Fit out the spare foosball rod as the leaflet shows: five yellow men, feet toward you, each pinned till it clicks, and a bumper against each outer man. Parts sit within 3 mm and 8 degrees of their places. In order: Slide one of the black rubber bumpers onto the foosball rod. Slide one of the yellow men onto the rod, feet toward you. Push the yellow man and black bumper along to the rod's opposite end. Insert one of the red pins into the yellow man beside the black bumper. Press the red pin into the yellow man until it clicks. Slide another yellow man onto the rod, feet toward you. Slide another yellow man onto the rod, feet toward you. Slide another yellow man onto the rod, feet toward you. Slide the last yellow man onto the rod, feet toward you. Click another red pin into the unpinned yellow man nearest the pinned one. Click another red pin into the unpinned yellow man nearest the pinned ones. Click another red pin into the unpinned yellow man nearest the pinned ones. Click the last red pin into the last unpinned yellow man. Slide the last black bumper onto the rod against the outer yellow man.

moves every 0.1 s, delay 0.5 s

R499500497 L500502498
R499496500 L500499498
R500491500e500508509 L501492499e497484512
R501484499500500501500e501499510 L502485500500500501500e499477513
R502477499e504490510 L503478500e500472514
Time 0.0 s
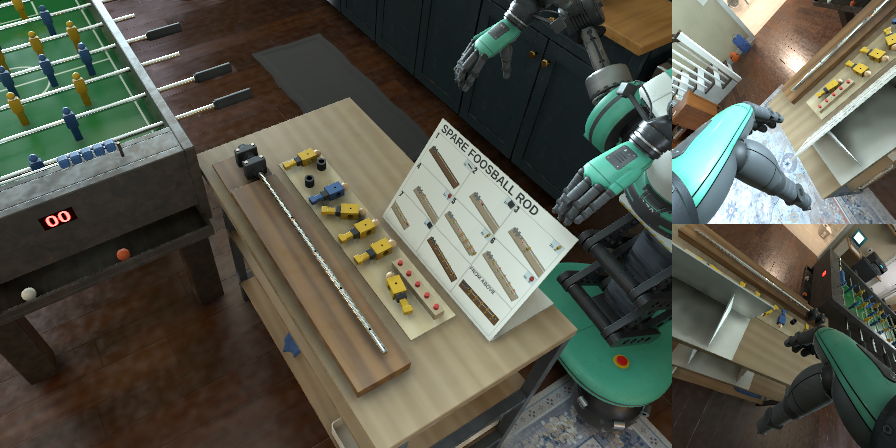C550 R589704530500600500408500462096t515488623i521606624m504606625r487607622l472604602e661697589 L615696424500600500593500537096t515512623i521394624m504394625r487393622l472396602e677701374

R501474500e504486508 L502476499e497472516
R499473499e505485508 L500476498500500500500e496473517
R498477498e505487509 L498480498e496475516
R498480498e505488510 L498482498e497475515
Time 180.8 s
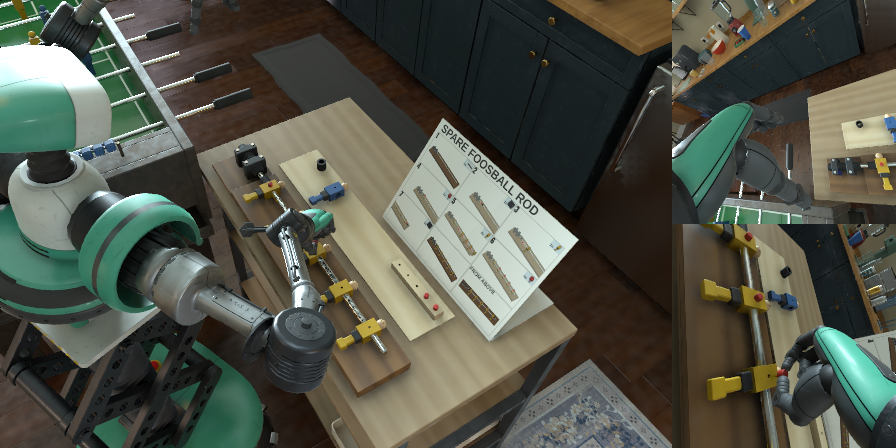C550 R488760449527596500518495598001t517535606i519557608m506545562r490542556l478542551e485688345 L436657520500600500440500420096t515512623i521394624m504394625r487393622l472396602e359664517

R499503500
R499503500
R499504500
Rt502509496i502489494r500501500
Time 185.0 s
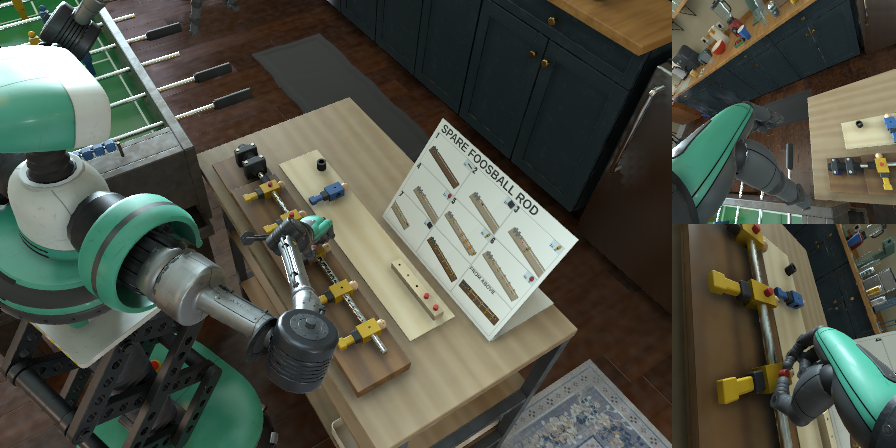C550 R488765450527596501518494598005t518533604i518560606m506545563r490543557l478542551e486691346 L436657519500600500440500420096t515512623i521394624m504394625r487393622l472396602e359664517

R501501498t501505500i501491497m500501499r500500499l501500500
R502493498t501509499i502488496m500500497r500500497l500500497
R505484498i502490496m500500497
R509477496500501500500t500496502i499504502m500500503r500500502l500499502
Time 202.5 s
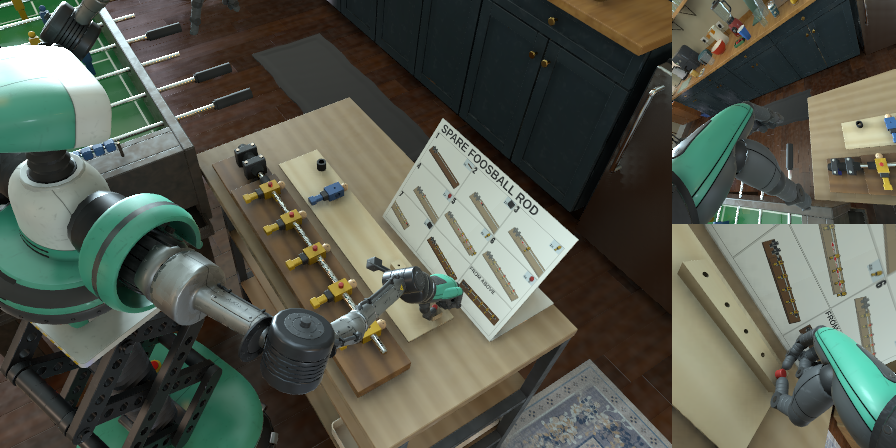C550 R555773412519597482571499570004t518533606i519560608m507544565r491540558l479540553e484686344 L436657520500600500440500420096t515512623i521394624m504394625r487393622l472396602e359664517

hold
hold
hold
hold
hold
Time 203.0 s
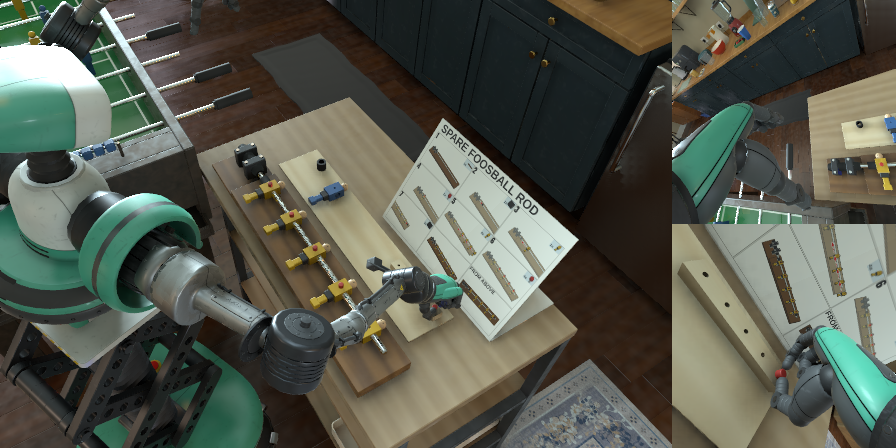C550 R555773412519597482571499570005t518533606i519560608m507545562r490542556l478542551e484686344 L436657520500600500440500420096t515512623i521394624m504394625r487393622l472396602e359664517

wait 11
Ri501489494
hold
hold
hold
Ri502490494
hold
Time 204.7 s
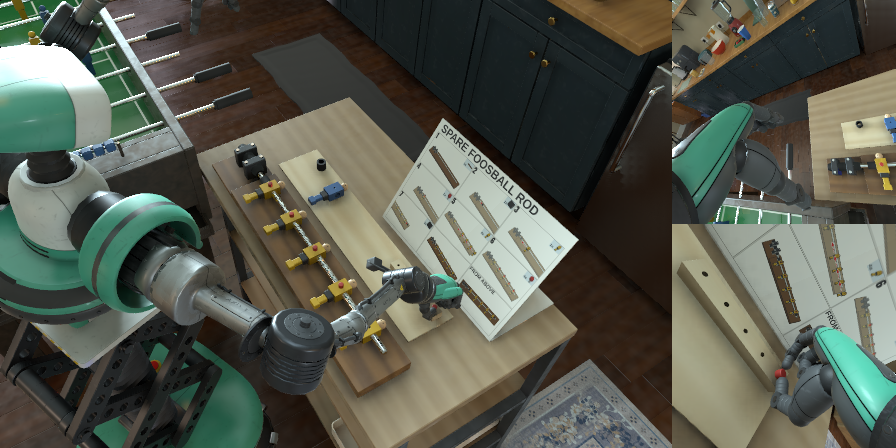C550 R555773412519597482571499570005t518533606i519560608m507545562r490543556l478542551e484686344 L436657520500600500440500420096t515512623i521394624m504394625r487393622l472396602e359664517

hold
hold
hold
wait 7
R500500499
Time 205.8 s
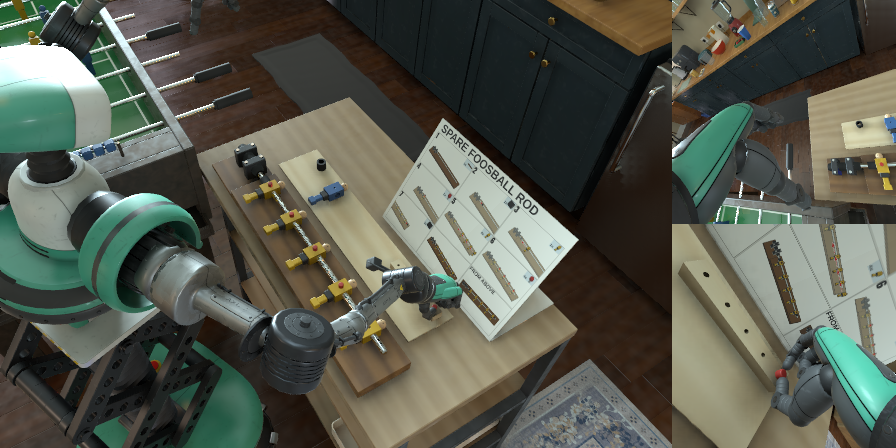C550 R555773412519597482571499570004t517533606i518560608m507545562r490543556l478542551e484686344 L436657520500600500440500420096t515512623i521394624m504394625r487393622l472396602e359664517

hold
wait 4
R500492500t501510495i502489494
R499482500t500507497i501493498
R497471499
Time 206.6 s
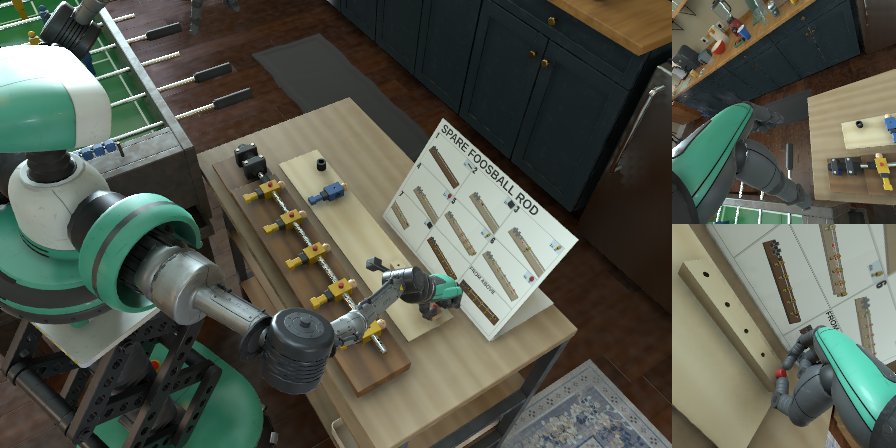C550 R555773412519597482571499570004t518533606i518560608m507545562r490543556l478542551e484686344 L436657520500600500440500420096t515512623i521394624m504394625r487393622l472396602e359664517

R491465496t501508496i502492497
R475469489t501509496i502491496e483471483
R459479482t501510495i502490495
R446488476501500499500t501511494
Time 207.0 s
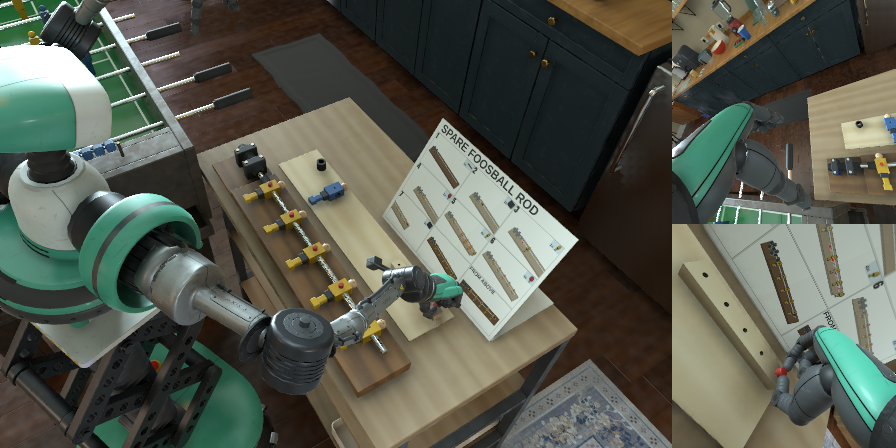C550 R555770412518597482571500570000t518535605i519556606m507545562r490543556l478542551e484685343 L436657520500600500440500420096t515512623i521394624m504394625r487393622l472396602e359664517

R439495473i500489494
R441500475
R450503479501500501500
R468507487
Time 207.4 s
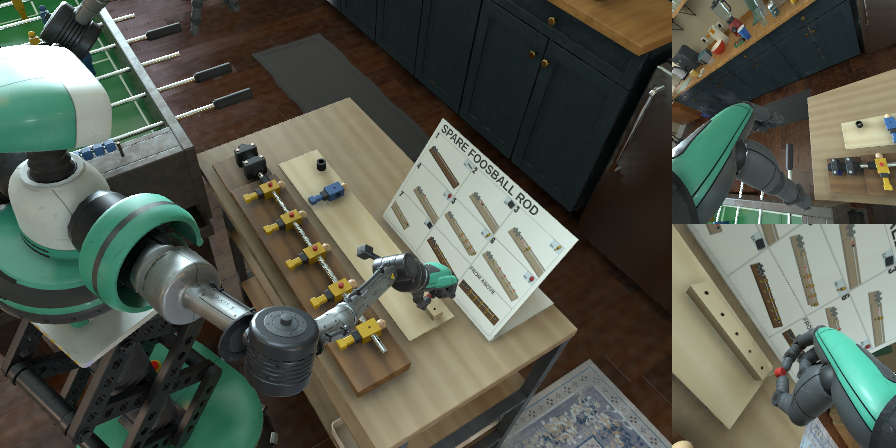C550 R543757407520596482571499570000t517535606i521556608m507545562r490543556l478542551e477672336 L436657520500600500440500420096t515512623i521394624m504394625r487393622l472396602e359664517

R484510494
R494508498
Rt504512494
hold
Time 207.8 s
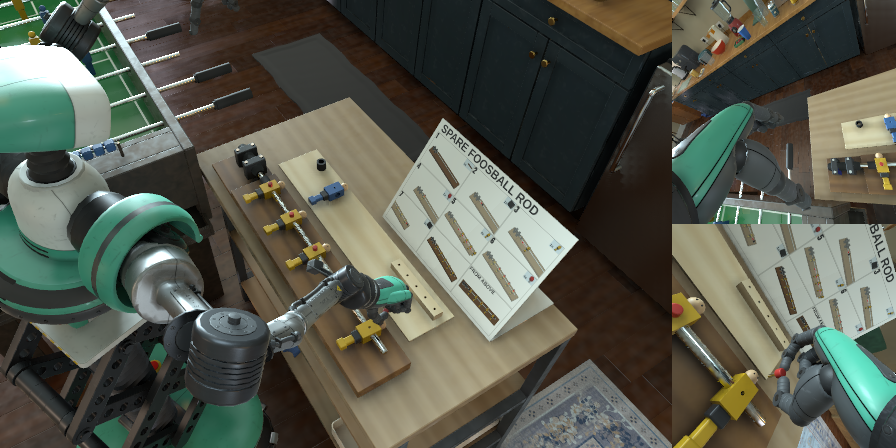C550 R521756397521596484571497570000t516535606i521556608m507545562r490543556l478542551e461660328 L436657520500600500440500420096t515512623i521394624m504394625r487393622l472396602e359664517

hold
hold
R502501500501500499500t502510495i499491495
R503502500502500499500t502509495
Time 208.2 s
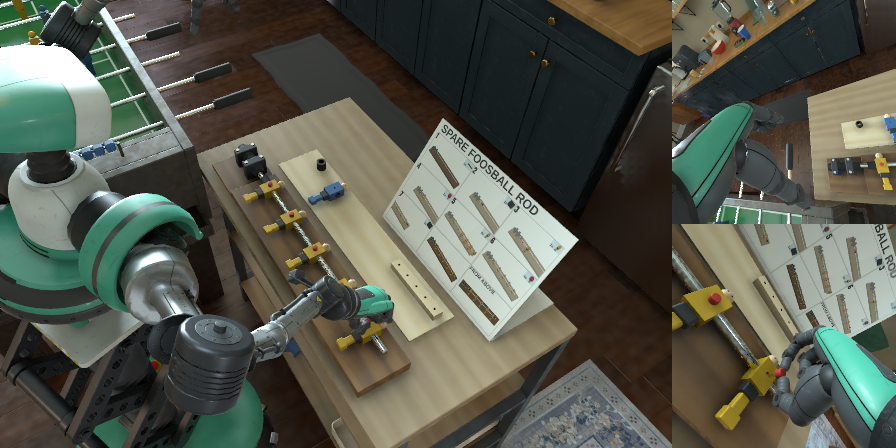C550 R517759396520597484571497570000t517535606i521556608m507545562r490543556l478542551e460661327 L436657520500600500440500420096t515512623i521394624m504394625r487393622l472396602e359664517

R502501501i500492496
R501501501501500500500t502508496i502494497
R500502501t501507496
R500503500i501494496
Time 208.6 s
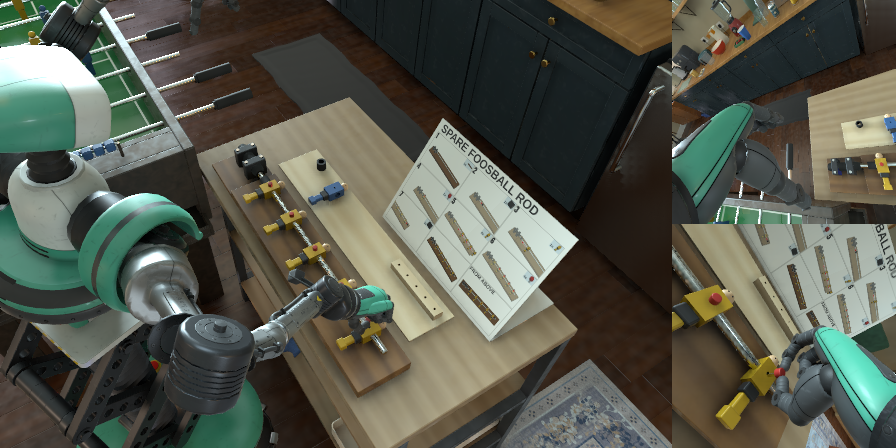C550 R517759396520597484571497570000t518535607i520556608m507545562r490543556l478542551e460661326 L436657520500600500440500420096t515512623i521394624m504394625r487393622l472396602e359664517

R500503500
R500503500
R500503500
R501503500t500506497
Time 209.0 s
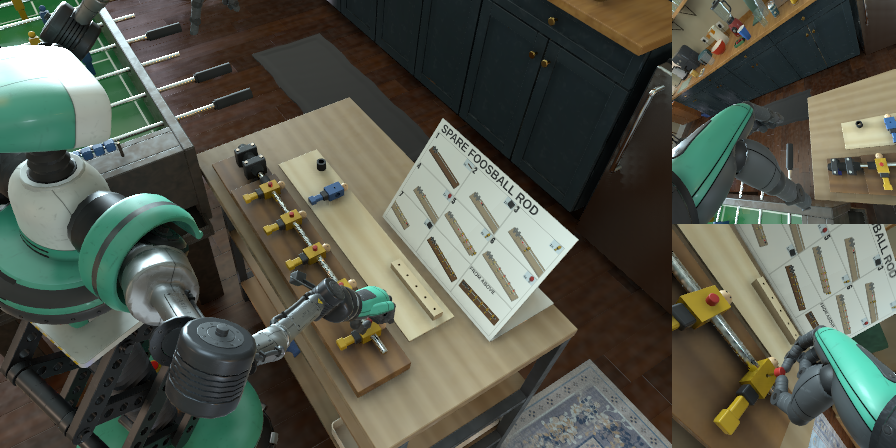C550 R518760396521597486571495570000t519535606i520556608m507545562r490543556l478542551e460662326 L436657520500600500440500420096t515512623i521394624m504394625r487393622l472396602e359664517

R500503499i501494497
R499504499
hold
R500498500
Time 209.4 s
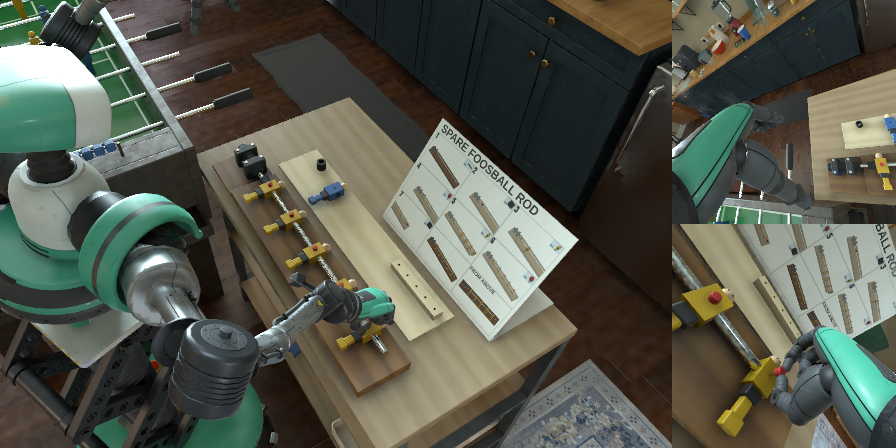C550 R518762396521597486571495570000t519535606i519556608m507545562r490543556l478542551e461663326 L436657520500600500440500420096t515512623i521394624m504394625r487393622l472396602e359664517

R500498500
hold
hold
hold
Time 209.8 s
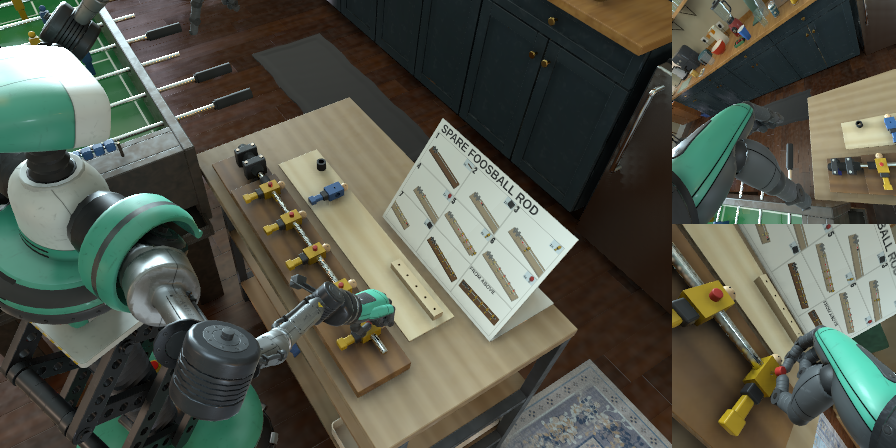C550 R518762396521597486571495570000t519536605i519555607m507545562r490543556l478542551e461664326 L436657520500600500440500420096t515512623i521394624m504394625r487393622l472396602e359664517

hold
Rt500503499i500497499
Rt500501500i500499500
Rt500499500i500501500
Rt500498500i500502500
Rt500497501i500502499
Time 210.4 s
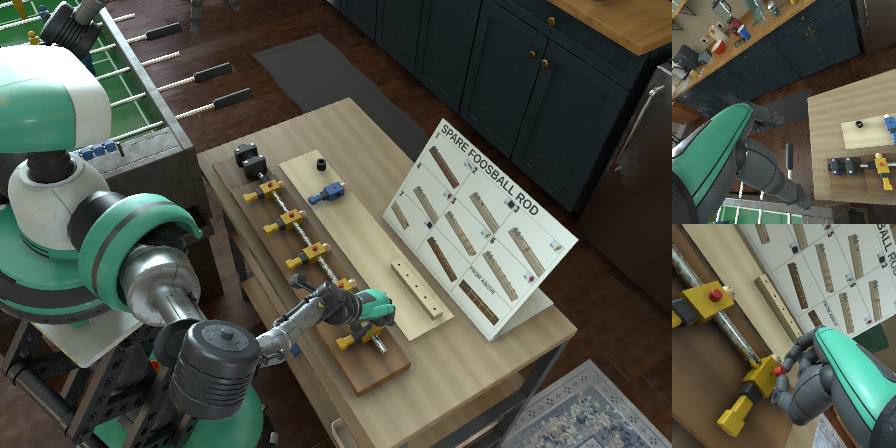C550 R518762396521597486571495570000t519536606i519555607m507545562r490543556l478542551e461664326 L436657520500600500440500420096t515512623i521394624m504394625r487393622l472396602e359664517

Rt500497500i500503499
Rt499493500i499509500m500499504r500499504l500498502
Rt499496500m500498507l501497503
Rt499497500m500499508r501497504l501498505
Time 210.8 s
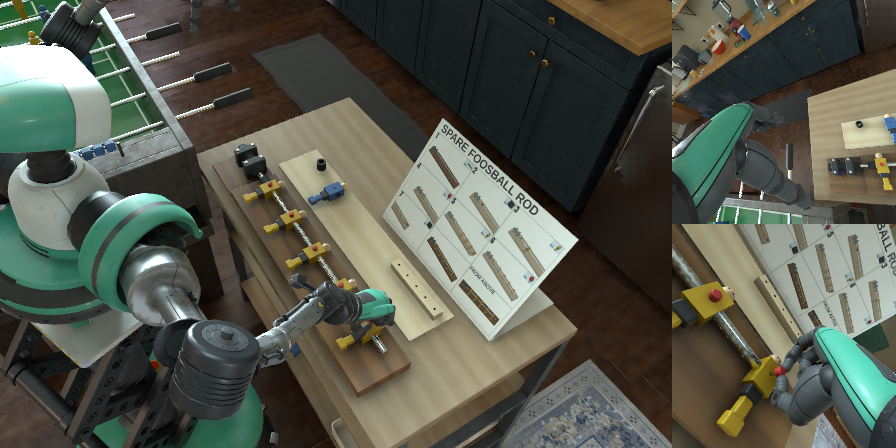C550 R518762396521597486571495570001t519535606i519556608m507545562r490543556l478542551e461664326 L436657520500600500440500420096t515512623i521394624m504394625r487393622l472396602e359664517

Rm499500506r500499505
R499499500m499500505r500499505
Rr500500504l500500502
R499498501499500500500m500500502
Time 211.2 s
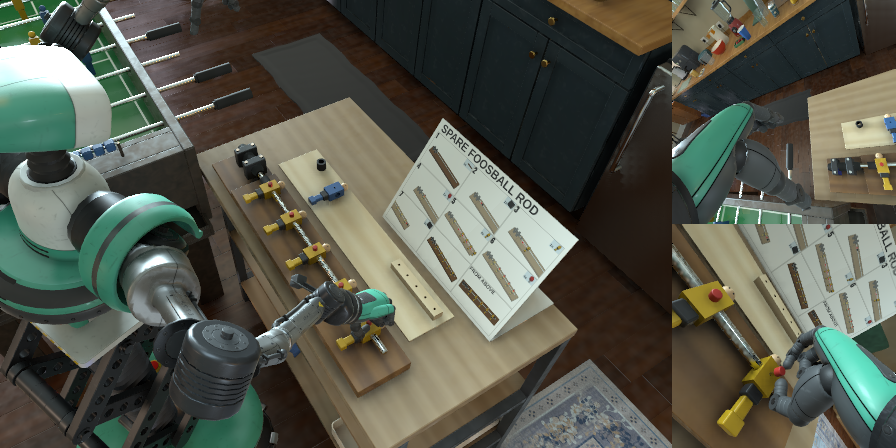C550 R518762396521597486571495570011t518528606i518565607m507543568r490542559l479539553e461664326 L436657520500600500440500420096t515512623i521394624m504394625r487393622l472396602e359664517

R496497502496501502500l500500502
R495497502496501502500r500500501
Rl500500502
R499499500
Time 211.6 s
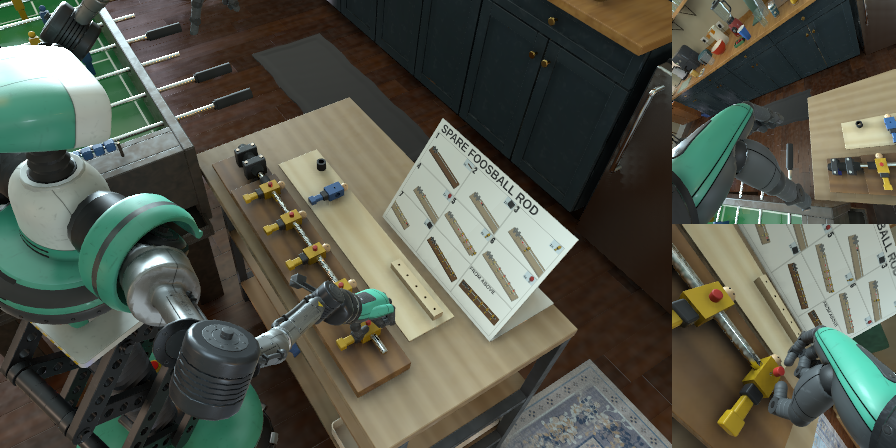C550 R518762396521597486571495570012t518528606i518566608m506543573r490540565l479539557e461664326 L436657520500600500440500420096t515512623i521394624m504394625r487393622l472396602e359664517

hold
hold
R498501501
R497503502
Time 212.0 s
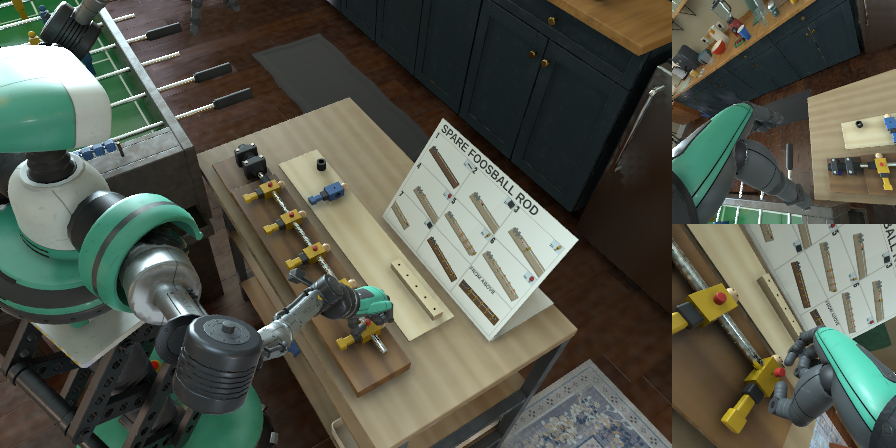C550 R517761397519597482572499570012t518528606i518566608m506543574r490540566l478539559e462662327 L436657520500600500440500420096t515512623i521394624m504394625r487393622l472396602e359664517

hold
hold
hold
Rt500505500i500495500
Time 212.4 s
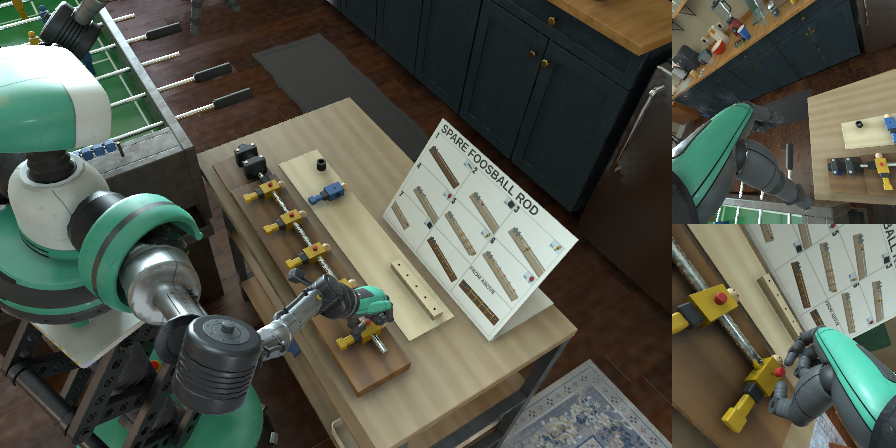C550 R516761397519597482572499570012t518528606i518566608m506543574r490540566l478539560e462662327 L436657520500600500440500420096t515512623i521394624m504394625r487393622l472396602e359664517

hold
Ri500495500
Rt500502500i501495500
Ri501495500
Rt500502500i501495500
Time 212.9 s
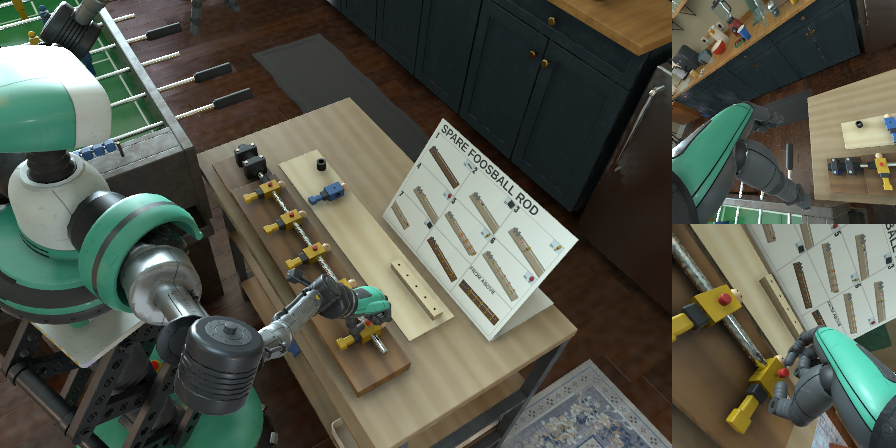C550 R516762397519597482572499570011t518529606i518565608m506543574r490540566l478539560e462663327 L436657520500600500440500420096t515512623i521394624m504394625r487393622l472396602e359664517

Rt500503500i500499500
Rt500501499i500498499l501500499
Rt501504497i501495496m500500497r500500497l501500497
Rt501507496i501492495
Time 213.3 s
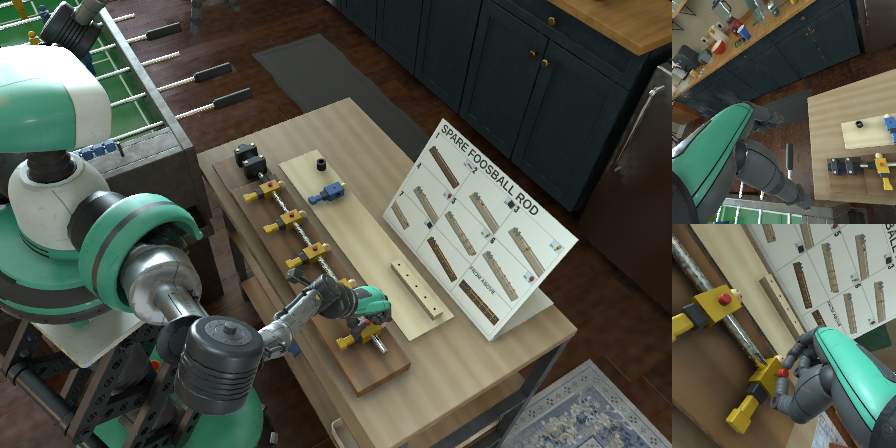C550 R516762397519597482572499570003t518533606i519559608m506543574r490540566l478539560e462663327 L436657520500600500440500420096t515512623i521394624m504394625r487393622l472396602e359664517

Rm500500497r500500497l501500497
Rt501507497i502491496m500500497r500500497l501500497
Rm500500497r500500497
Rm500500497r500500497l500500498
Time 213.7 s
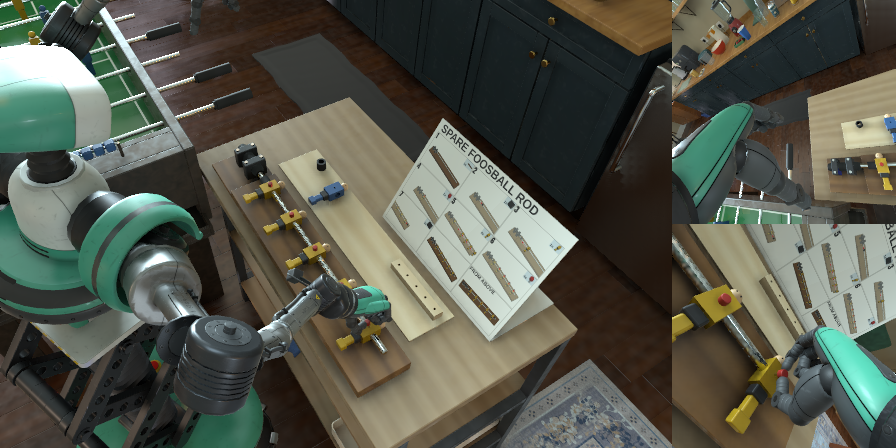C550 R516762397519597482572499570002t518534606i519557608m506543573r490540565l479539559e462663327 L436657520500600500440500420096t515512623i521394624m504394625r487393622l472396602e359664517

Rt500507497m500500497r500500497l500500498
R499500499501500504500
R500500498503500509500m500500497r500501498l500501498
R502501498505500512500
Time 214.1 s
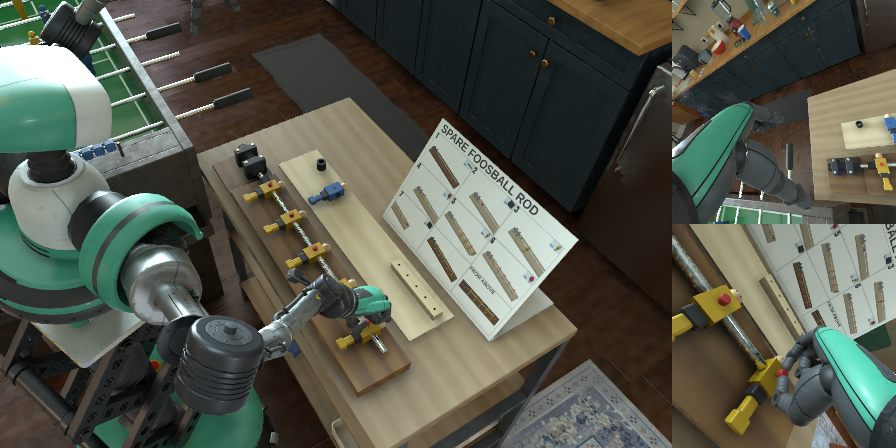C550 R516762397519597482572499570000t518535605i519557608m506543569r490540561l480539555e462663327 L436657520500600500440500420096t515512623i521394624m504394625r487393622l472396602e359664517

R502501497506499513500
R503500497505499510500t501506497m500501498r499501499l500501499
R503500497503500505500
R501500497
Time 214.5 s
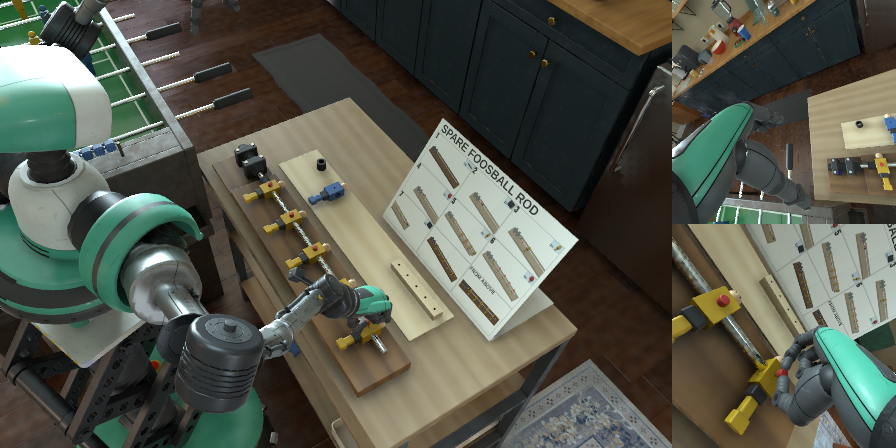C550 R516762397513598484572502570000t517535606i520557608m506543566r491540558l479540553e462661328 L436657520500600500440500420096t515512623i521394624m504394625r487393622l472396602e359664517

R500500497i500491494r500501499l500501500
R500501498
R500502499
R500502500
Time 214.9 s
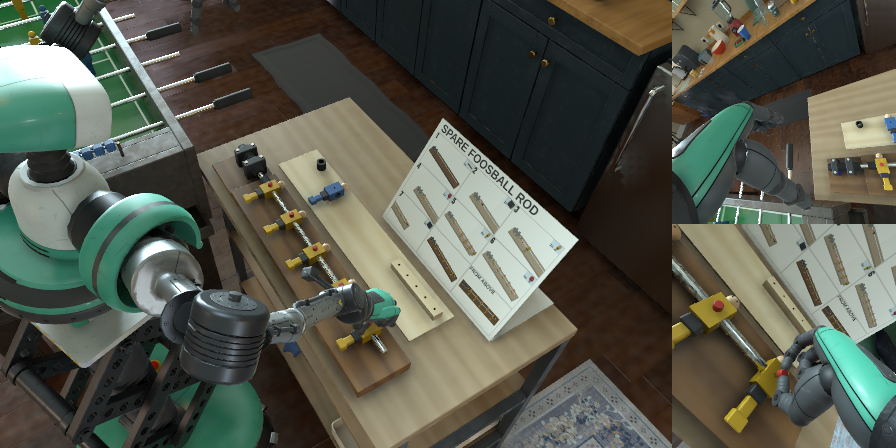C550 R517762397499600491571507571001t518535605i520557608m506544563r490541557l479541551e465654333 L436657520500600500440500420096t515512623i521394624m504394625r487393622l472396602e359664517

R500503499
R500503499
hold
hold
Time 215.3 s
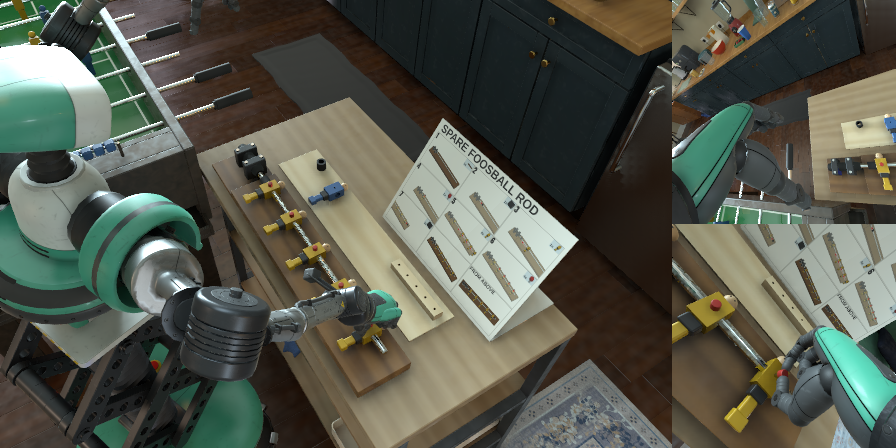C550 R517762397500600491571507571001t518535605i518557608m506544563r490542556l478542551e465654333 L436657520500600500440500420096t515512623i521394624m504394625r487393622l472396602e359664517

hold
R499502499t501508497i502490494m500501500r500501499
R499503499i502489494
R499504500t501509497
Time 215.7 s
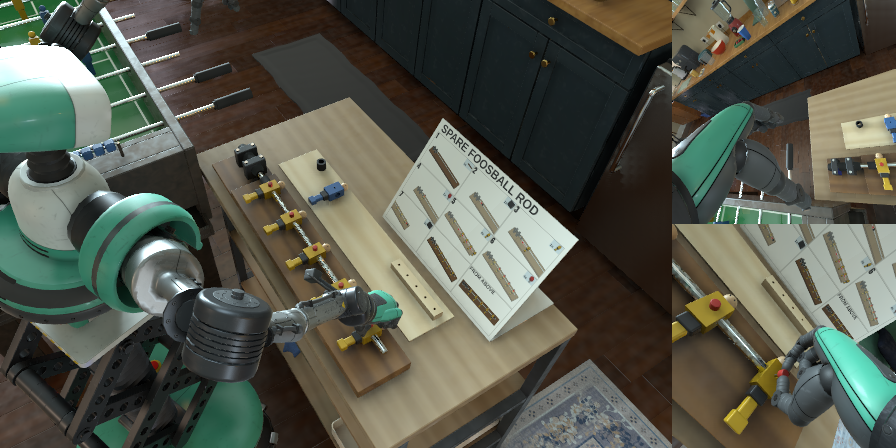C550 R517763397500600491571507571001t518535605i518557607m506544563r490542556l478542551e465655333 L436657520500600500440500420096t515512623i521394624m504394625r487393622l472396602e359664517

R499506500
R500507499
R499508499
R499510499
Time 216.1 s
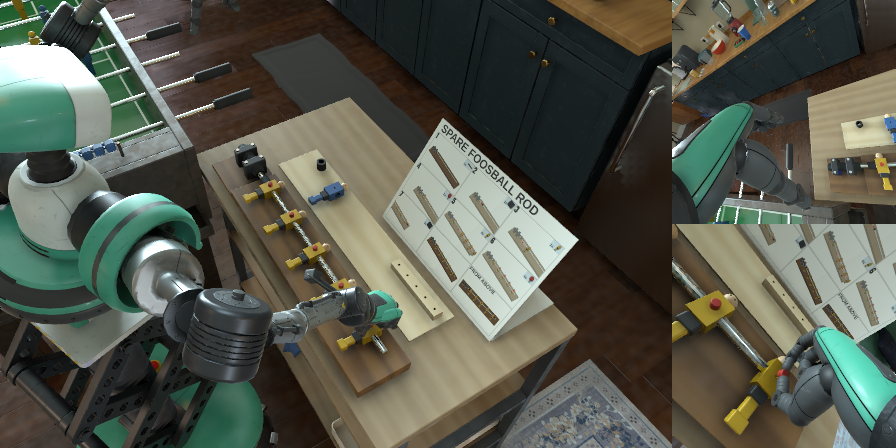C550 R517763397500600491571507571001t518535605i518557607m506545563r490543556l478542551e465656333 L436657520500600500440500420096t515512623i521394624m504394625r487393622l472396602e359664517

R499511499
R499511499
Rt501510495i502490495
R500500500
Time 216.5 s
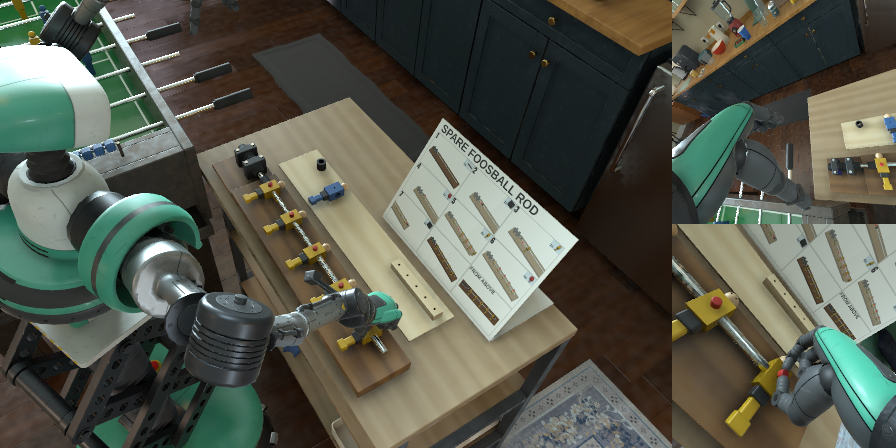C550 R517764397500600491571506571001t518535605i519557607m506545563r490543556l478542551e466657333 L435657520501600500440500420096t515512623i521394624m504394625r487393622l472396602e359664517

R500500499
hold
hold
hold
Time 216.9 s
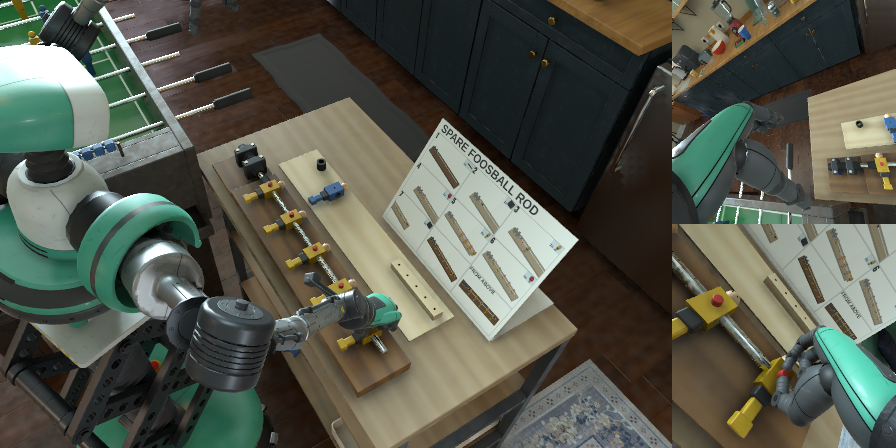C550 R517765397501600492571505571002t518534605i519557606m506545563r490543556l478542551e466659332 L435657519501600500440501420096t515512623i521394624m504394625r487393622l472396602e359664517

hold
R499501499t500506497i501493496
Rt500501499i500498499
Rt500499500i500501500
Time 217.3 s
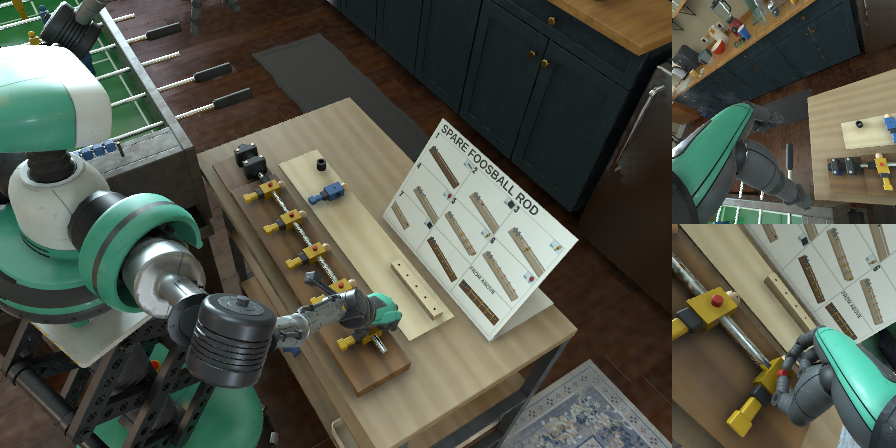C550 R517765397500600491571506571001t518535605i519557607m506545563r490543556l478542551e466658333 L436657520500600500440500420096t515512623i521394624m504394625r487393622l472396602e359664517

Rt500498500i500501500
Rt500497501i500502500
Rt500497501i500503500
Rt500493501i499509500m500499503r500499502l500499501
Rt500495501i499511501m500499506r500497503l500500503
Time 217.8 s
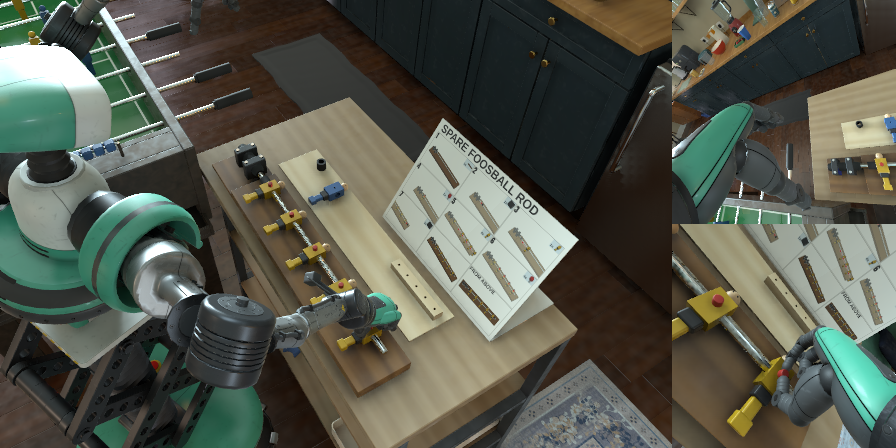C550 R517765397500600491571506571003t518534605i519558607m506545563r490543556l478542551e466658333 L436657520500600500440500420096t515512623i521394624m504394625r487393622l472396602e359664517

Rt500497500i498510501m500500506r500498506l500499504
Ri499507502m500500506r500499504
Ri499504502m500499505l501497504
Rm500499504r500500502l501498503
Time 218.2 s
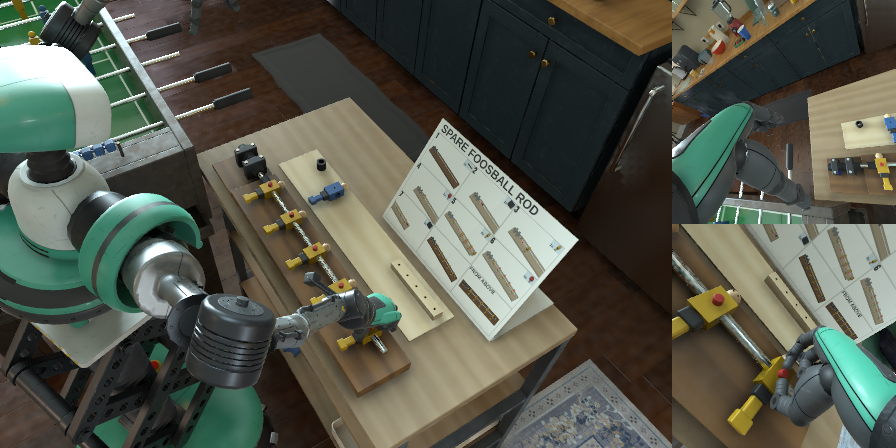C550 R517765396500600491571507571008t518530606i519561606m506545563r490542556l478542551e466658333 L436657520500600500440500420096t515512623i521394624m504394625r487393622l472396602e359664517

R501499501l501499503
R501493501i499502501m500500501r500500502
R501488500i499500501m500500501r500500502l500500502
R500485500i500497500r500500502l500500501
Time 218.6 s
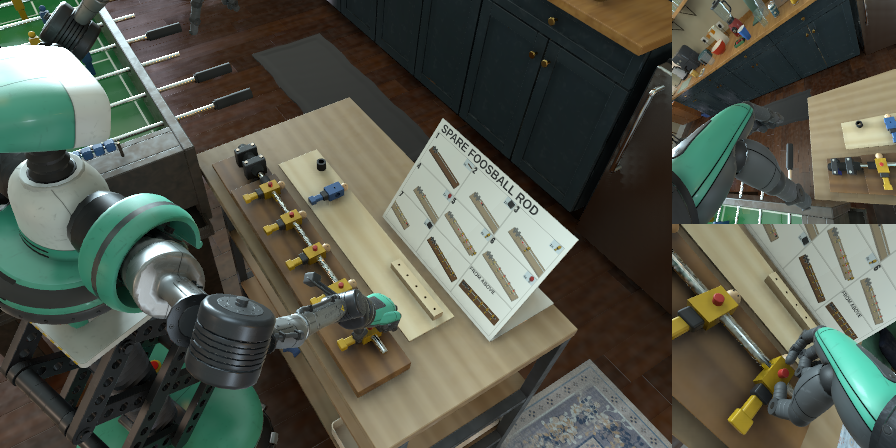C550 R517765396500600491571507571015t518527606i517569607m506544572r490540562l478539557e466657333 L436657520500600500440500420096t515512623i521394624m504394625r487393622l472396602e359664517

R499487501r500500502
R500492500i501497499
R500498500i500498499
hold
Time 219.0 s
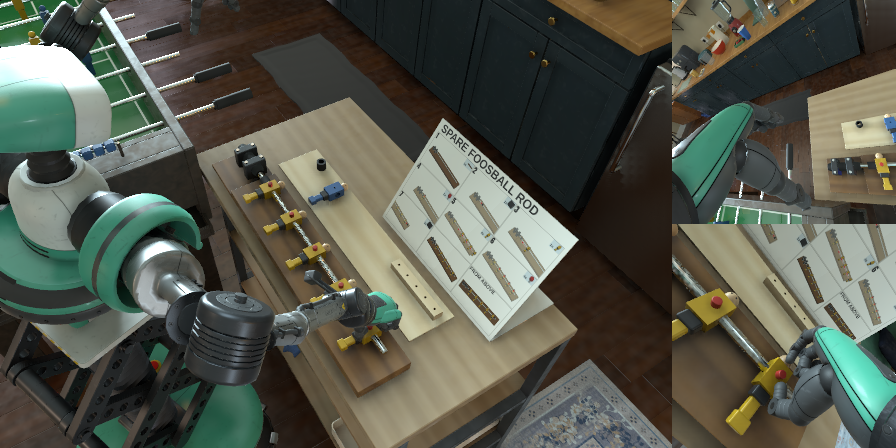C550 R517762397499600491571507571015t518527606i517571609m506544574r490540564l479539559e465655334 L436657520500600500440500420096t515512623i521394624m504394625r487393622l472396602e359664517

hold
Ri500500501
Rt500497505i499505508
Rt501485515i498518516
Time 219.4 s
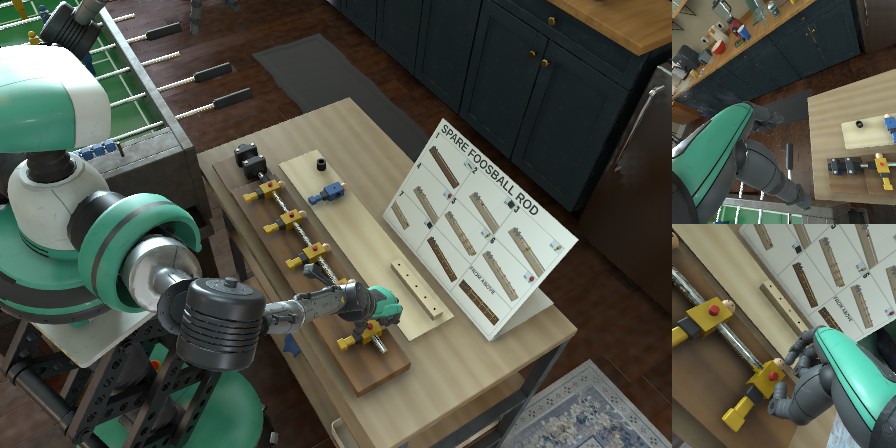C550 R517759397500600491571507571014t518527606i517567608m506543574r490540566l479539559e464651335 L436657520500600500440500420096t515512623i521394624m504394625r487393622l472396602e359664517

Rt499471517i498531514
Rt499470511i499530506
Rt498477502
Rt498489499
Rt499494499i501502500
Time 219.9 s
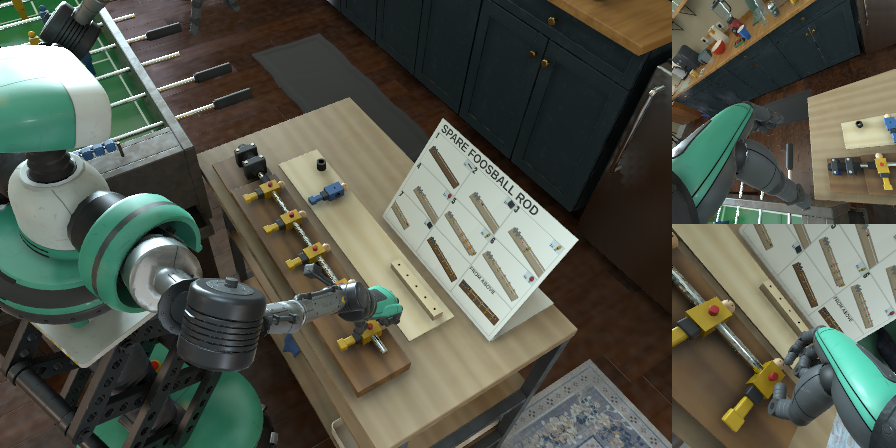C550 R517759397499600491571507571022t518522613i516575618m506544574r490540566l479539559e464651335 L436657520500600500440500420096t515512623i521394624m504394625r487393622l472396602e359664517

Rt499498499
hold
R499498502t500508501i500496501
R498494508499498499500t500513501i500492501
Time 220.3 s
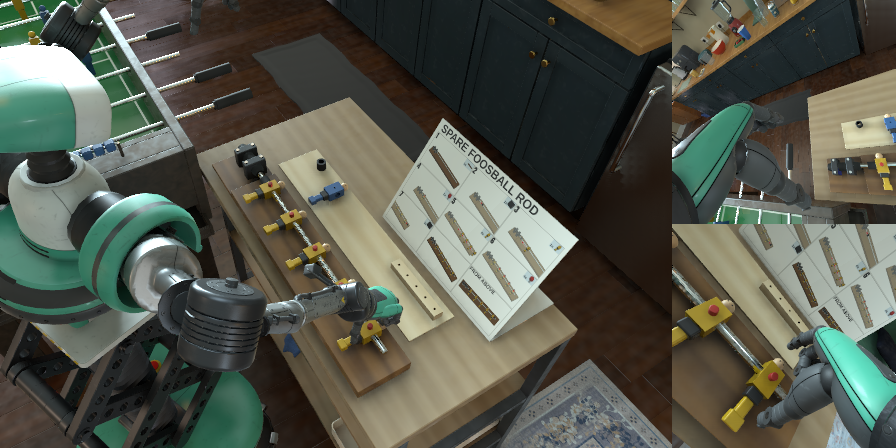C550 R517759397499600491571507571069t516490624i515605624m506544574r490540566l479539559e464651335 L436657520500600500440500420096t515512623i521394624m504394625r487393622l472396602e359664517

R495491520498496498500t500516501i500488501
R490495538497493496500t500514500i500492499
R487499554496491494500t500514500
R485500561495490493500t500514500i500494499
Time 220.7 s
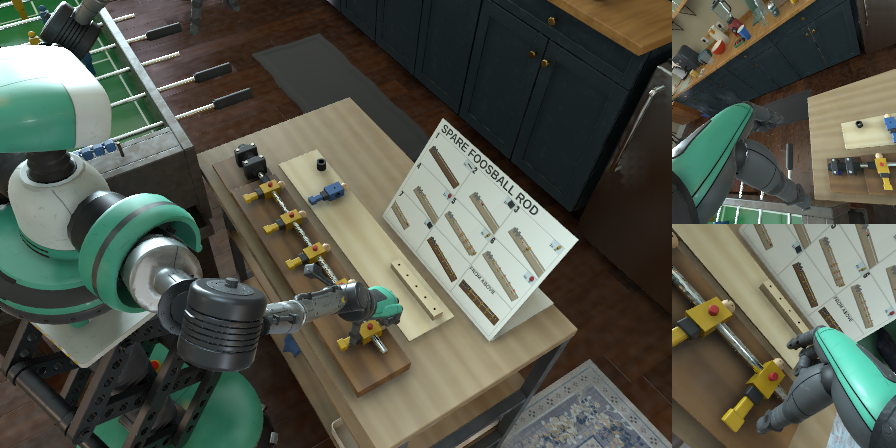C550 R517759397499600491571507571068t515490623i516603625m506544574r490540566l479539559e464651335 L436657520500600500440500420096t515512623i521394624m504394625r487393622l472396602e359664517

R484498562496489492500t500507500i500489500
R485498561497489492500t500503500i500487500
R487499560497490492500t500502500i500489500
R487501559497490492500i500495500
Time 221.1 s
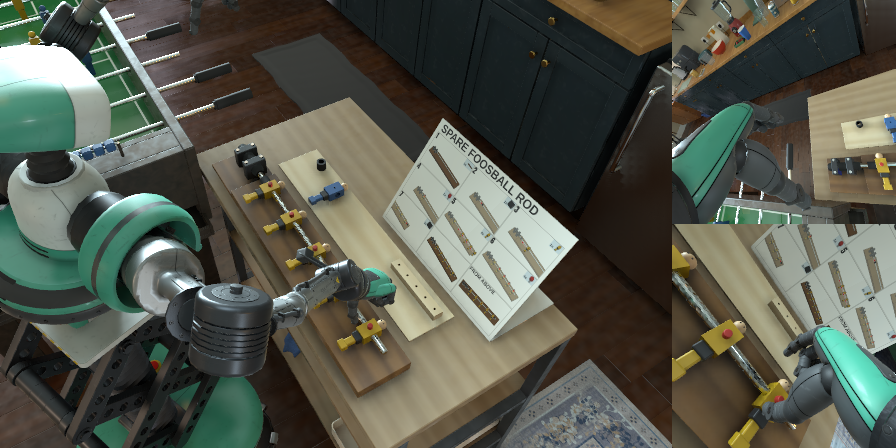C550 R514757412506599487564506577043t515509624i516590625m506544574r490540566l479539559e470659335 L436657520500600500440500420096t515512623i521394624m504394625r487393622l472396602e359664517

R486501560497489492500t500502500i500497500
R485501562497489492500t500501500e511566553
R485501563498489491500t500506499i500492499m500500498r500500499l500500499
R485501562498488491500t500501500i499500500m500501500r499500500l501500500
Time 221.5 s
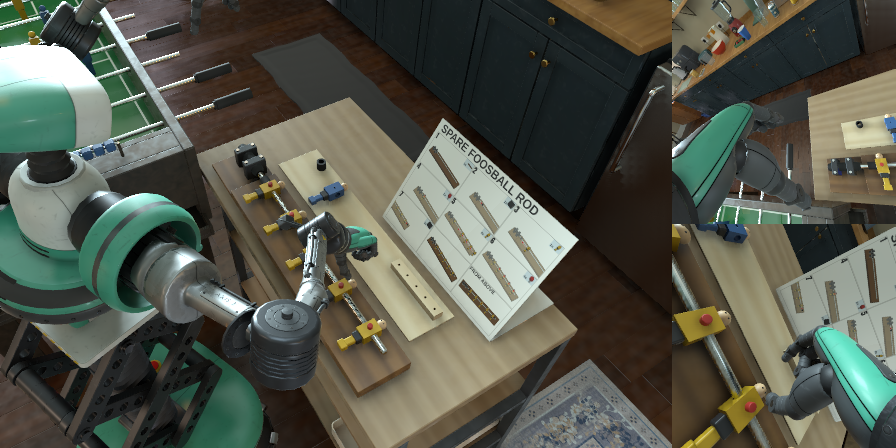C550 R508756438520597483552505586028t515517624i516576625m506544574r490540566l479539559e484683344 L436657520500600500440500420096t515512623i521394624m504394625r487393622l472396602e359664517

R485502560498488491500m500500501l500500501
R486501560499489491500m500500501r500500501l500500501
R486501560500489491500i500501500
R486501559500488491500
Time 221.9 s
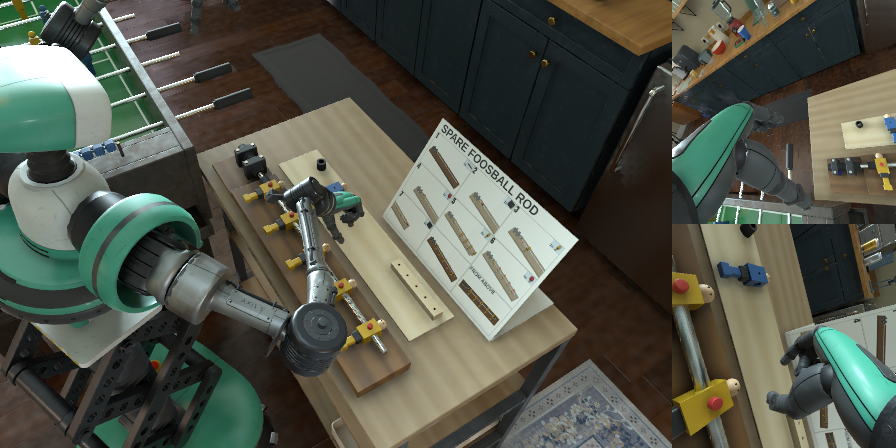C550 R503757465533593483538503592023t515520624i516572625m506544574r490540566l479539559e489712366 L436657520500600500440500420096t515512623i521394624m504394625r487393622l472396602e359664517

R485501558500488491500
R484503557501489491500e487500546
R485507555501490492500
R487512551501491494500
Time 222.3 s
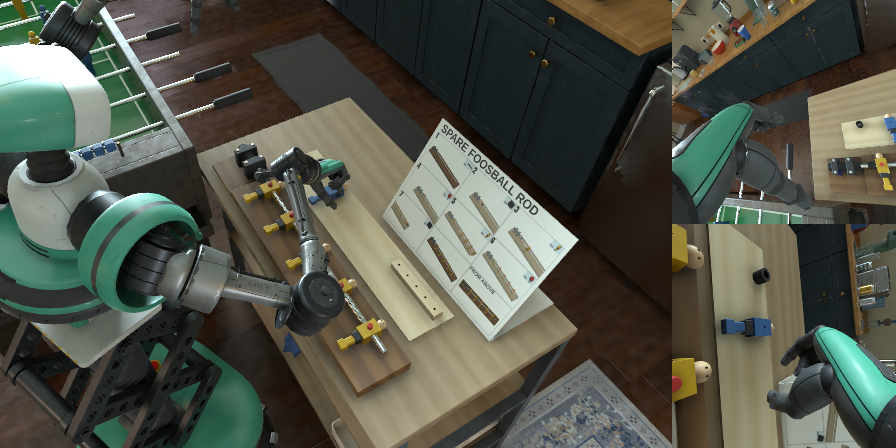C550 R497757491547587487523502597024t515520624i515574625m506544574r490540566l478539560e487723391 L436657520500600500440500420096t515512623i521394624m504394625r487393622l472396602e359664517

R488514544501493495500
R492512532501495497500
R495508519502497498500
R499504508
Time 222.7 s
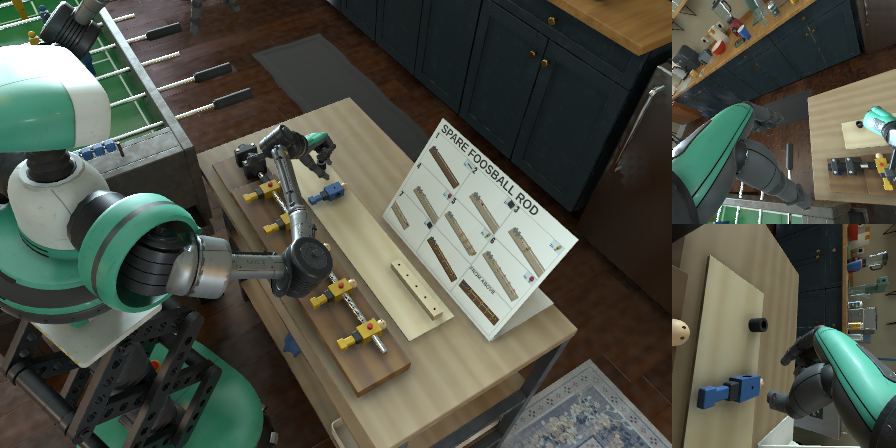C550 R491758516559581494508501600024t515520624i515574625m506544574r490540566l479539560e480724412 L436657520500600500440500420096t515512623i521394624m504394625r487393622l472396602e359664517

hold
hold
hold
R500507499
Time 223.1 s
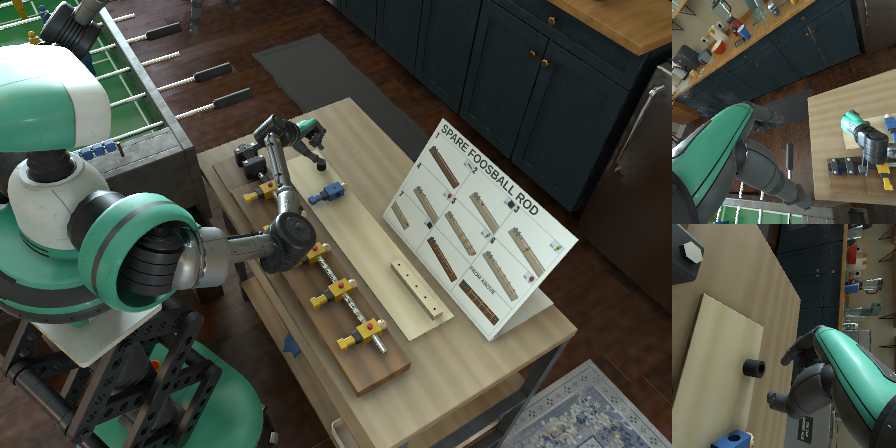C550 R487762531563578499501501600024t515520624i515574625m506544574r490540566l479539560e473724424 L436657520500600500440500420096t515512623i521394624m504394625r487393622l472396602e359664517

R501514498
R502519498
R502519498
R500516499
